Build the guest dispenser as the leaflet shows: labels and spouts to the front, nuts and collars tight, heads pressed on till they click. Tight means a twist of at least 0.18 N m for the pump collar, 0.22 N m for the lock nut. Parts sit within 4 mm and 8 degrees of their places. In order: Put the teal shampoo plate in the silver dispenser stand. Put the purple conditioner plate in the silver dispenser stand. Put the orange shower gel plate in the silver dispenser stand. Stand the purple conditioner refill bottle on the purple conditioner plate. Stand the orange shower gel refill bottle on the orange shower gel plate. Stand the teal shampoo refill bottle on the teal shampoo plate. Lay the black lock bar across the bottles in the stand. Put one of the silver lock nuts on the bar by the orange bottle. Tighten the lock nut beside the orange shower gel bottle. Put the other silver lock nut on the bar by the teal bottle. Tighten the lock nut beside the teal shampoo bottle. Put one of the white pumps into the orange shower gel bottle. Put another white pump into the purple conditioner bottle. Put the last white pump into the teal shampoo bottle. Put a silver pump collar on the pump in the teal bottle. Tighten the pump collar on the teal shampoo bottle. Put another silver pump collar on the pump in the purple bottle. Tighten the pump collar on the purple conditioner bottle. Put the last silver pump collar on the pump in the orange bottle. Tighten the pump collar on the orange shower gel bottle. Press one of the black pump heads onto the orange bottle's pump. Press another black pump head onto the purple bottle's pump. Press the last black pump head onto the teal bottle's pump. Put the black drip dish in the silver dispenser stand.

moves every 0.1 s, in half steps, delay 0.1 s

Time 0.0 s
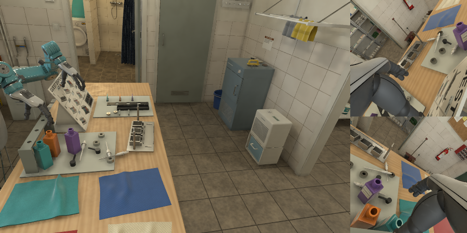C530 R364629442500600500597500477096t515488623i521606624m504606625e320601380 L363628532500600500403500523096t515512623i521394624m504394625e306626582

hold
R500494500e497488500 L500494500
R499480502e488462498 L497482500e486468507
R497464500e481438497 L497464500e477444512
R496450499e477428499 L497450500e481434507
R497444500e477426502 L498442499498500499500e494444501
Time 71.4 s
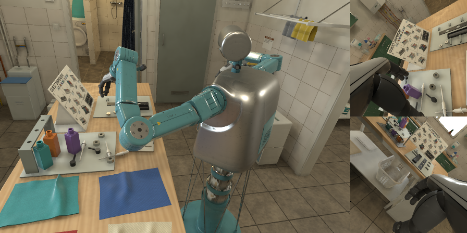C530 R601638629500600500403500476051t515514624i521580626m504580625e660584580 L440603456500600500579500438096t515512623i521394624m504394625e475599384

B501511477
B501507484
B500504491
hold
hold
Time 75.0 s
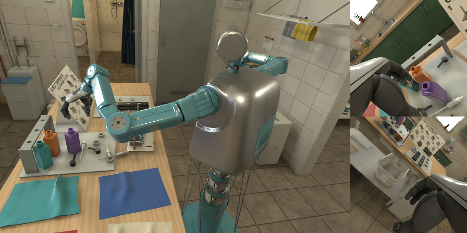C530 R609638624500600500402500482051t515514624i521580626m504580625e665584570 L397631460501600500594499534064t516494625i523414626m506416625e458612411

L459532499499466502500i500504500m500504500
L463532500499468502500t500497500i500504500m500504500
L474536499499476502500t500497500i500505500m500502500
L484542500502486501500t500497500
L494550501502494501500t500497500
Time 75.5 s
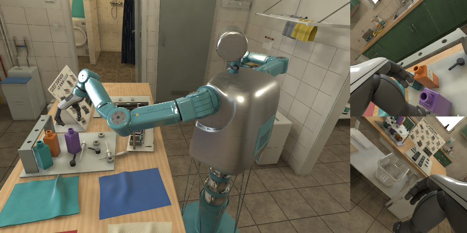C530 R609638624500600500402500482051t515514624i521580626m504580625e665584570 L387640460500600500581500558053t516489625i523420626m506421625e456613423

L498554499t499500500m500501500
L499544502t500492499i500505499m500505499
L499532502t500498500i501500500m500500499
Lt500495500i500502500m500502500
L500506500t500501500i500498500m500497501
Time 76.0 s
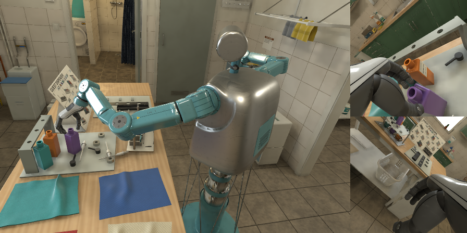C530 R609638624500600500402500482051t515514624i521580626m504580625e665584570 L387651460500600500580500559045t515484624i524423625m506424625e458618423

L500500500
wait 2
Lt500495500i500504500m500506500
hold
Lt500495500i500504500
Lt500495500i500504500m500506500
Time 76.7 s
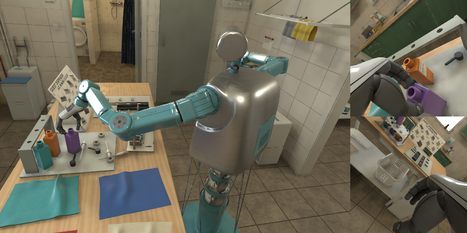C530 R609638624500600500402500482051t515514624i521580626m504580625e665584570 L387651460500600500581500559041t515481624i523425625m506426626e458618423

Li500504500m500506500
Lt500496500i500504500m500506500
Lt500496500i500504500m500506500
Lt500496500i500504500m500506500
Lt500495500i500504500m500506500
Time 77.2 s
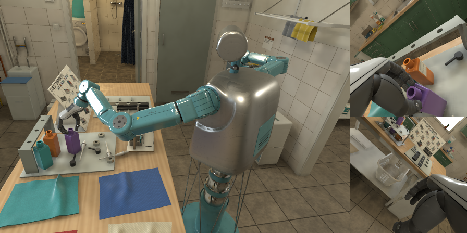C530 R609638624500600500402500482051t515514624i521580626m504580625e665584570 L387651460500600500581500559028t516476625i523431625m506434626e458618423

Lt500495500i500504500m500506500
Lt499495500i500504501m500506500
Lt499500500i500504500m500501499
Li500505500
Lt501486496i499506498m500508497
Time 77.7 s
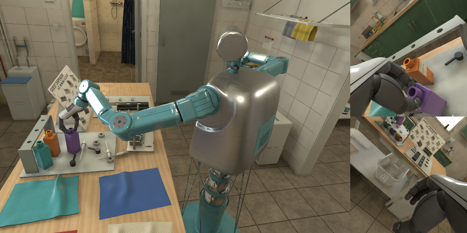C530 R609638624500600500402500482051t515514624i521580626m504580625e665584570 L387651460500600500581500559018t515472625i524436626m506441626e458618423

Lt503472490i498510496m499514494
Lt504472490i498510496
Li499512496
Lt503475491
Li498513496m499512494
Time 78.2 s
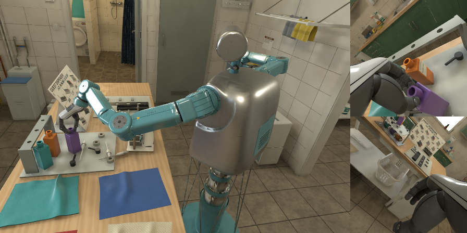C530 R609638624500600500402500482051t515514624i521580626m504580625e665584570 L387651460500600500581500559014t515469624i524437625m506443625e458618423

hold
hold
hold
L500488500
L500474500
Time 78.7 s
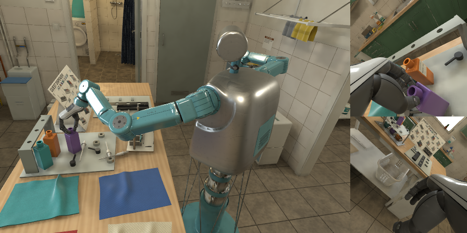C530 R609638624500600500402500482051t515514624i521580626m504580625e665584570 L387651460500600500581500559013t515468624i524436626m505443625e458618423

L497454500
L499438502e489468504
L509438508500506500500
L518450513500514500500t503475490i498515495m500513494
L523468516500526500500t503472488i498517494m500514493
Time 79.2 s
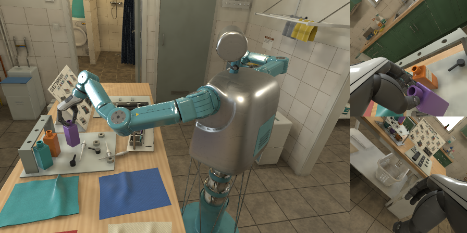C530 R609638624500600500402500482051t515514624i521580626m504580625e665584570 L387639460500600500582500558013t516468624i524436626m505443625e456613424

L525482521498534499500t504468486i497518493m500516492
L529494522498538499500t504467485i497519493m500516491
L533498523500538500500
L535500524500538500500
L533498523501536498500
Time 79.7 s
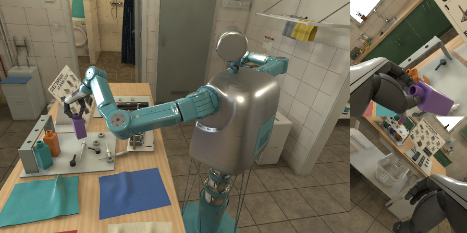C530 R609638624500600500402500482051t515514624i521580626m504580625e665584570 L394634466500600499595501532013t517468624i525438625m510443625e457613418

L532498524501536498500
L531500526501538498500
L532500524500538500500
L530500523500538500500
L532500524501538498500
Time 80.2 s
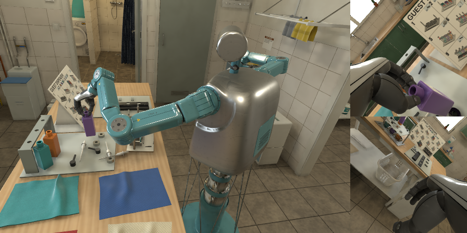C530 R609638624500600500402500482051t515514624i521580626m504580625e665584570 L403634472500600500600500498013t517468624i525438625m509443625e458614412

L533500523501538498500
L535500524500538500500e505494481
L535500524500536500500
L533498523500536500500i496517493m496517490
L533498523501538498500
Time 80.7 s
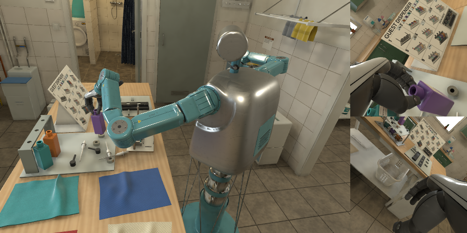C530 R609637624500600500402500482051t515514624i521580626m504580625e665583570 L412634479499600500593500464012t517468624i525438625m509443625e460614407

L535498524501538498500
L536500525501538498500t507474488i495525491m501505499
L533500525500538500500
L533500523500538500500t508477491i494525491m502503500
L533500523500538500500t508484494i494520493m502500500
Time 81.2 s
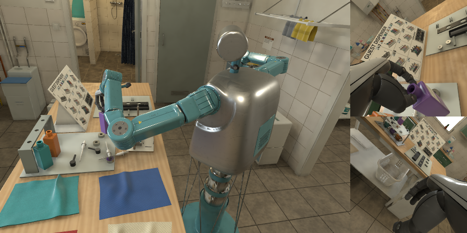C530 R609638624500600500402500482051t515514624i521580626m504580625e665583570 L421634485500600500575500434002t513462622i527434626m504456620e461614405

L533500520501536498500t508491498i495517495m502497502
L535500521501536498500t506487496i496520494m500498501
L536500520500538500500t504483493i495521492m500499500
L539500519500538500500t504478491i495522492m500501500
L539502519500538500500t504474489i495524491m500502499
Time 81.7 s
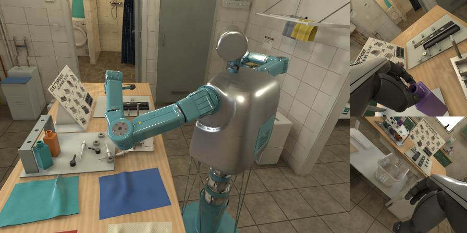C530 R609638624500600500402500482051t515514624i521580626m504580625e665583570 L430634491500600500548500412004t517465624i525434627m505456620e461615406

L539502519500538500500t505472487i496526490m500503499
L537502518498538499500t505470486i496527489m500503498
L536502520500538497500t505468486i495528489m499505498
L536502520501538498500t504475490i494525491m499502500
L534502518500536500500t504478492i494524492m499500501
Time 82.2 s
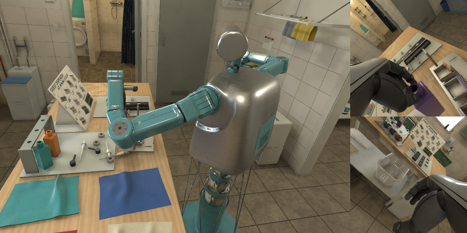C530 R609638624500600500402500482051t515514624i521580626m504580625e665583570 L440635496500600500515500401003t517464624i527435626m506457619e460617410

L534502518500536500500i498524491m500497501
L534502518500538500500i495524491m500498501
L536502520500538500500t505479492m500500499
L536498520500538500500
L534498518498536499500
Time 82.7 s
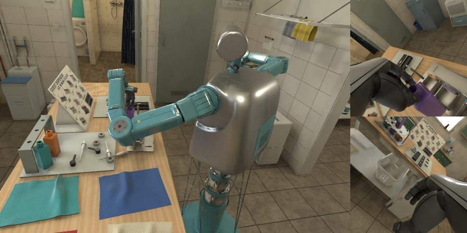C530 R609638624500600500402500482051t515514624i521580626m504580625e665583570 L449635501499600500481500402003t516464624i524434627m505458619e459618416

L528502516498534499500
L523506514501528498500
L515514507501516498500
L509518502500506500500
L503514500
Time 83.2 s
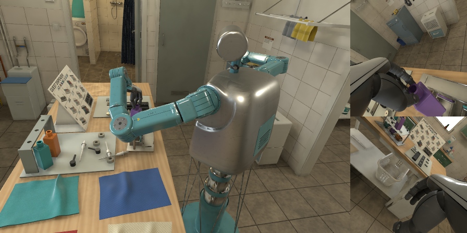C530 R609638624500600500402500482051t515514624i521580626m504580625e665583570 L456637505500600500455500410003t516464624i525434627m505458619e459620423

hold
hold
hold
L498498499500496500500
L498498499500490497500
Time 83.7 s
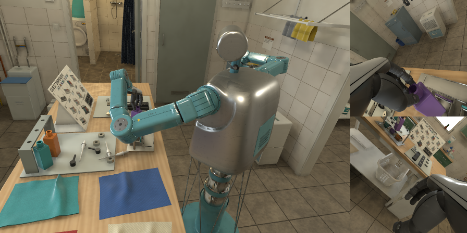C530 R609638624500600500402500482051t515514624i521580626m504580625e665583570 L457638505500600500455500411003t516464624i525434627m505458619e459621423

L496500499501484493500
L494500501501478490500
L493500499499474489500
L493500499499472489500
L493500499499472489500
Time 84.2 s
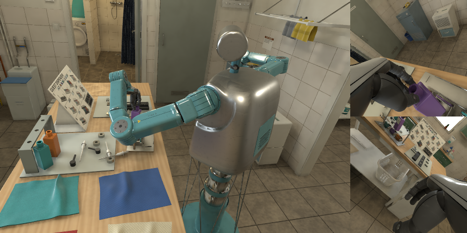C530 R609638624500600500402500482051t515514624i521580626m504580625e665583570 L456638505508600500472502404003t516464624i525434627m505458619e459621420

L494500498501474490500
L496504499499482492500
L498508499499488494500
L498514499
L498516499
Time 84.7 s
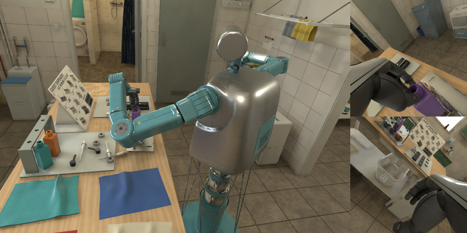C530 R609638624500600500402500482051t515514624i521580626m504580625e665583570 L455639504515599502490503401003t516464624i525434627m505458619e460622417

hold
L500504500
hold
hold
hold
L500502500500498497500t506480493m500500501
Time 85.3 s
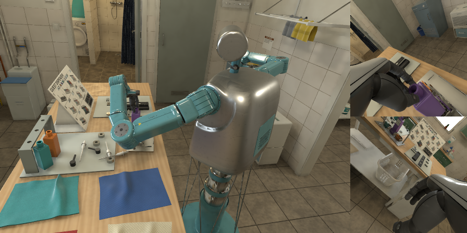C530 R609638624500600500402500482051t515514624i521580626m504580625e665583570 L455641504515599502490504401003t516464624i525434627m505458619e461623417

L502506501
L502510501
L501514498t505478492
L501518498
L498522499t505477491i496525490m500500499
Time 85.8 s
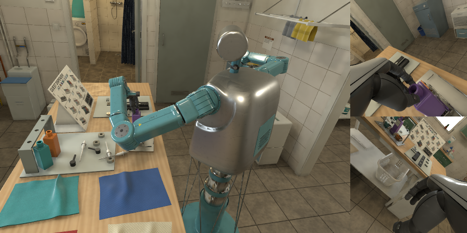C530 R609638624500600500402500482051t515514624i521580626m504580625e665583570 L455643504516599502491504400003t517465625i524435627m505459620e461624416

L498530499t506474489i495527489m500502499
L500538500t506470487i495528488m500503498
L502538501t503465482i498524491
L506542502t502466483
hold
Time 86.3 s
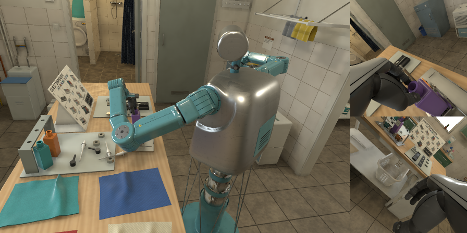C530 R609637623500600500402500482051t515514624i521580626m504580625e665583570 L453645504515599504492505400000t521463624i522434626m505461618e462624416

L512542502
hold
Lt504479488i494518493m500502499
Lt503488494i496510497
L509534489t502493497i497508498m500501500
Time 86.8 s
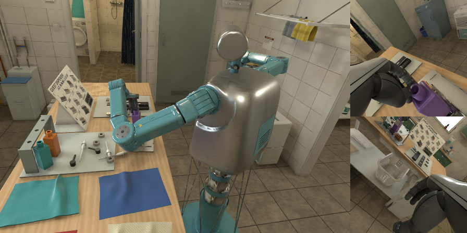C530 R609638624500600500402500482051t515514624i521580626m504580625e665583570 L453646506516599505492507401000t516444616i524447622m505460618e462625416

L505530494t502496499i498507499m500499502
L505524497496502499500t502498499i499506499m500497502
L505520497t501506503i499502501m500491505
L505516497497500500500t500518506i500494502m501484506
L501512498500500500500t500521507i501492502m501483506
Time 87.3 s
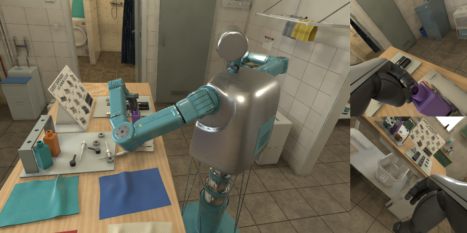C530 R609638624500600500402500482051t515514624i521580626m504580625e665583570 L453645506516599505492506401000t515446618i523447623m505460618e462625417

L500508500t500525507i501491502m501483506
L500504500500500500500t500529508i500494502m501482508
L502502501t499532508
L499504502t498525505m501491504
L499508502t500519503
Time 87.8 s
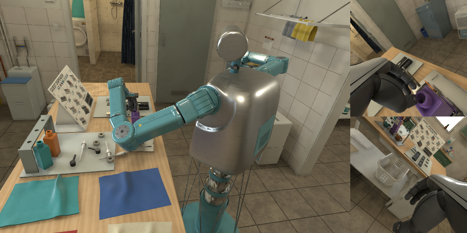C530 R609637624500600500402500482051t515514624i521580626m504580625e665583570 L452644507515599506492508401013t515468624i524439626m506441625e462625417

hold
Lt502504501
Lt504497500
L504508501t504492500
Lt505490499
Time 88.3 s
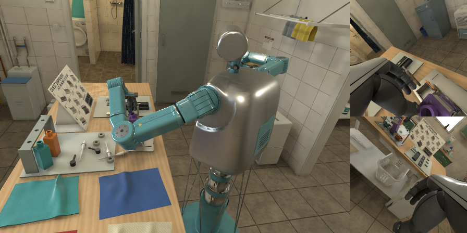C530 R609637624500600500402500482051t515514624i521580626m504580625e665583570 L452644507515599505492507401027t512482626i524439626m507440626e461625417

Lt505489499
Lt506487498
R493500499502498501500 Lt506487498
R480500496502496501500 Lt505488498
R459502489503492503500 Lt504492498
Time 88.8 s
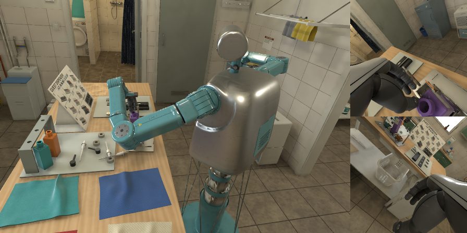C530 R608637623499600501402499481051t515514624i521580626m504580625e665583570 L452644507515599505492506401013t516468625i524439626m507440626e461624418

R437504481507488504500
R419504479510486506500
R406502479509484508500 Lt501501501
R400502479509482508500 Lt500503501
R397502476512480507500 Lt499504502
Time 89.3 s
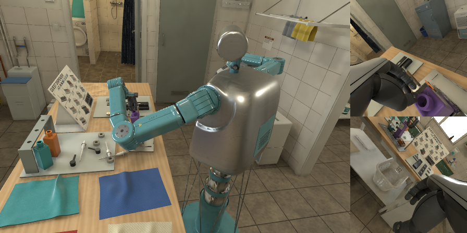C530 R588638619494600507405497469051t515514624i521580626m504580625e662586574 L452644507515599505492507401006t518460623i524439626m507440626e461625418

R398500475512480507500 Lt499506502
R400498476512480507500 Lt499507502
R401500475511482509500 Lt500508502
R402502470511482509500 Lt500508502
R403504466511480509500 Lt500508502
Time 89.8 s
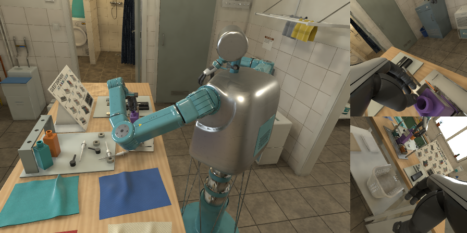C530 R561638612486598516412495453051t515514624i521580626m504580625e650594583 L452644507515599506492507401009t515463624i524439626m507440626e461625417

R403504463512480507500 Lt500507502
R408504457514480509500t500498500i500501500m501502500 Lt501507501
R416502448515478510500t500499500i500499500m501500500
R421502439514476512500t500496500i500503500m500504500e449516517
R424502431514474512500t501500500i500501500m500501500e449514514 Lt503503501
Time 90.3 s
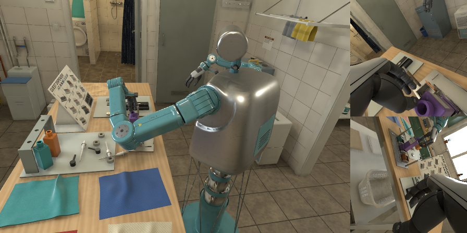C530 R537639601475594523423495436053t515513624i521580626m504581625e635601590 L452644507515599506492507401014t513469625i524439626m507440626e461625418

R430502428515474510500t500496500i500505500m500505500e449514512
R435504425514476509500t501500500i500501500m500500499e449516512
R438504425514476509500t500495500i500505500m500505500 Lt504502501e499500494
R441502424515476510500t500499500i500500499m499500500 Lt504501501
R435498425514476512500t500494500i500505500m500505500 Lt504501500
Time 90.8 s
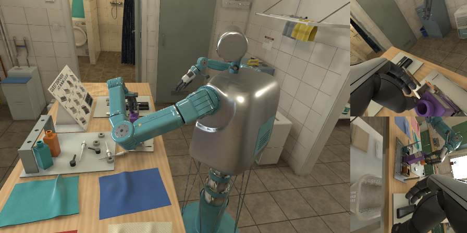C530 R518639582461588528440499420061t515509624i521585626m504585625e621605594 L452644507515599506492507401014t515469625i524439626m507440626e461624417

R429498425512474510500t500499500i499500500m501500500
R427496426514474509500t500495500i500505500m500505500
R429498425515476510500t500499500i500501500m500501500 Lt502501500
R434500424515476510500t500495500i500506500m500506500
R438504425515476510500t500499500i500501500m500501500 Lt502500500
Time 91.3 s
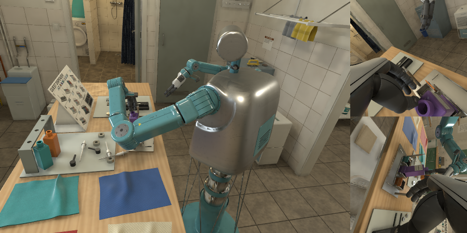C530 R500639561447580529460506409069t515505624i521589625m504589625e601609593 L452644507515599506492507401014t516468624i524439626m507440626e461624417

R442508423514476509500t500496500i500504500m500504500
R446510421511478509500t500497500
R453510419511480509500 Lt502499501
R460510417511482509500e437504473
R463512417509482508500
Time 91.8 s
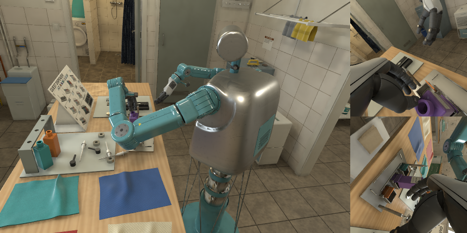C530 R485640540436572525478515404077t515501624i521593626m504593625e581612587 L452644507515599505492507401012t516467625i524439626m507440626e461624417

R467516418510482506500 Lt501500500
R470518415510482506500
R471520413509484508500
R470520415509484508500 Lt500501500
R468522416510482506500
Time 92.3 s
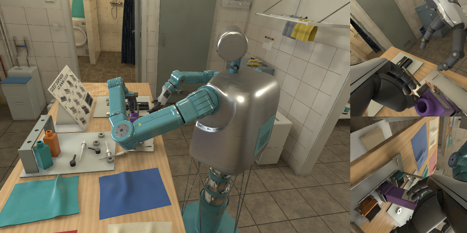C530 R476645518428566521492523403078t515501624i521593626m504593625e565614578 L452644507515599505492507401011t516466625i524439626m507440626e461624417

R470522420510482506500 Lt500501500
R472518427508484506500 Lt501501500
R479514444506488505500
R485510462505492504500
R492508478
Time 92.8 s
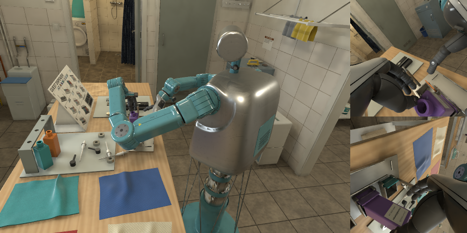C530 R469649499422560516504530405078t515501624i521593626m504593625e553616565 L452644507515599505492507401012t515467624i524439626m507440626e461624417

R498504490500498500500
hold
hold
R495502506497498500500
R487506513492498501500
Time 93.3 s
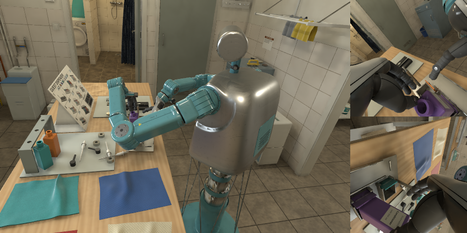C530 R468650497421560515505531405078t515501624i521593625m504593625e551617563 L452644507515599506492507401012t515467624i524439626m507440626e461624417

R479510519486496498500
R475516521484496497500t500502500i500498500m500498500
R469522516488498498500t500504500m500499500
R465526507t500509501i500495501m500497500 Lt502500500
R470524501t500501500i501500500m500499500
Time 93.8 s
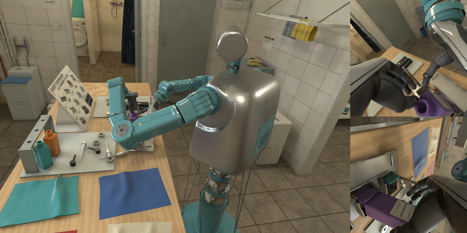C530 R462654501422562507508520402074t515503624i521592625m504592625e553619563 L452644507515599505492507401012t515467624i524439626m507440626e461624417

R477520502t500506500i500496500m500497500
R489512501t500498499i500501499m500499500
R496504502t500502500i500499500m500498500
Rt500497500m500499500
Rt500503500i500497500m500497500
Rt500504500i500496500m500495500
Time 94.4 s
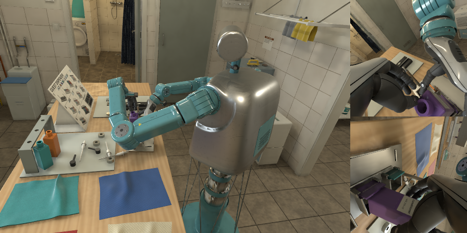C530 R458658501422562507508520402068t515507625i521589626m504589625e551620560 L452644507515599505492507401012t515467624i524439626m507440626e461624417

Ri500496500m500495500
Rt500504500i500495500m500495500
Rt500504500m500495500
Rt500504500i500496500m500495500
Rt500504500i500495500m500495500
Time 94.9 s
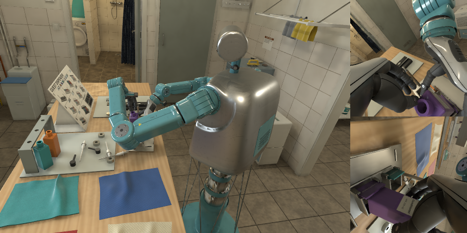C530 R458657501422562507508521402056t515511624i521583626m504582625e551620560 L452644507515599506492507401012t515467624i524439626m507440626e461624417

Rt500504500i500495500m500495500
Rt500504500i500495500m500495500
Rt500504500i500495500m500495500
Rt500504500i500495500m499500500
Rt500504500i500499500m500501500
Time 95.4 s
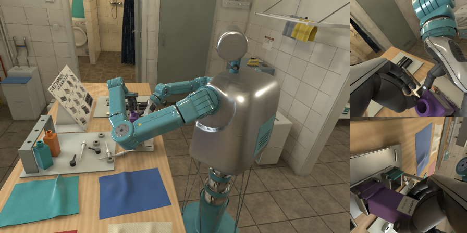C530 R458657501422562507508521402045t515517625i521577626m504576626e551620560 L452644507515599506492507401012t515466624i524439626m507440626e461624417

Rt500506499i500496499m500497499
Rt501512498i500491499m500494499
Rt501518496i499487497m500492498
Lt501501500
Rt501518496i499486497m500492498
Lt501502500
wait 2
L498498499
L494484498t501502501
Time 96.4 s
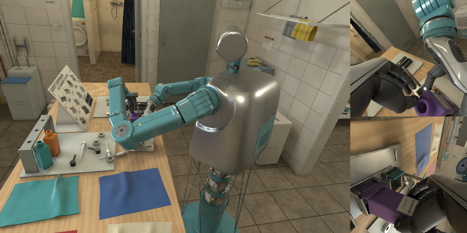C530 R458658501422562507508521402041t515519624i521575625m504575625e551620560 L452644507515599505492507401011t515466624i524439626m507440626e461624417

L487462497
L480448493t500503501i500498500m500498500
L467450483501498506500t499501500
L453458471500496513500t499501500m500497500
L438472456497496519500t499503500i500496500m500496500
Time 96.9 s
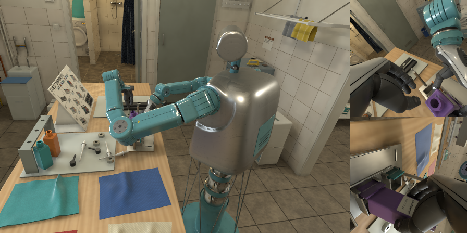C530 R458657501422562507508521402041t515519624i521574625m504575625e551620560 L446634504513599506493507401016t516469625i524438626m507438626e459620418

L430488444498496522500t500501500i500498500m500498500
L425496440498494524500t500506500i500494500m500494500
L425502437499494526500t500501500i500499500m500499500
L425502437498494527500t500507500i500494500m500494500
L425502437497494526500t500501500i500499500m500499500
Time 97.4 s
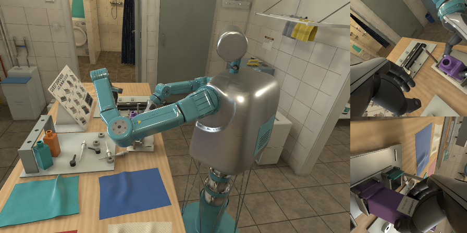C530 R458658501422562507508520402041t515519624i521574625m504575625e551620560 L427632489492600505496504400025t515473625i524433626m507433626e459614409

L426508436498494524500t500507500i500494500m500494500
L427514434499494523500t500501500i500499500m500499500
L428522440498496522500t500506500i500494500m500494500
L426528448498496522500t500501500i500499500m500499500
L424530454498494522500t500506500i500494500m500494500
